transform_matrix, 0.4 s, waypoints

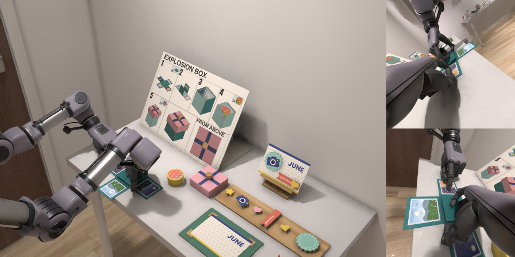R 563 -86 5, -19 8 -98, 56 83 -4, 27, tips 15 17 108, 23 75 108, 5 43 74, -11 40 67, -27 37 59. L 591 67 -9, 2 -27 -96, -7 96 -27, 0, tips 33 -78 95, 27 -111 121, 5 -40 64, -11 -37 59, -27 -36 55. Base. Camera -21 -960 974, 57 57 -59, 70 -72 -1
right matrix: -0.803 0.563 -0.195 0.563 0.559 0.825 0.082 -0.086 0.207 -0.043 -0.977 0.005; gripper: 0.027; thumb: 0.015 0.017 0.108; index: 0.023 0.075 0.108; middle: 0.005 0.043 0.074; ring: -0.011 0.040 0.067; little: -0.027 0.037 0.059
left matrix: -0.997 -0.073 0.022 0.591 -0.076 0.960 -0.269 0.067 -0.001 -0.270 -0.963 -0.009; gripper: 0.000; thumb: 0.033 -0.078 0.095; index: 0.027 -0.111 0.121; middle: 0.005 -0.040 0.064; ring: -0.011 -0.037 0.059; little: -0.027 -0.036 0.055
base: 0.000 0.000 0.000

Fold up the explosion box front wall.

right matrix: -0.804 0.563 -0.193 0.564 0.560 0.825 0.075 -0.088 0.201 -0.047 -0.978 0.003; index: 0.023 0.076 0.110; middle: 0.005 0.044 0.074; ring: -0.011 0.041 0.066
left matrix: -0.997 -0.076 0.021 0.590 -0.079 0.964 -0.254 0.068 -0.001 -0.255 -0.967 -0.013; index: 0.026 -0.103 0.124; middle: 0.005 -0.040 0.065
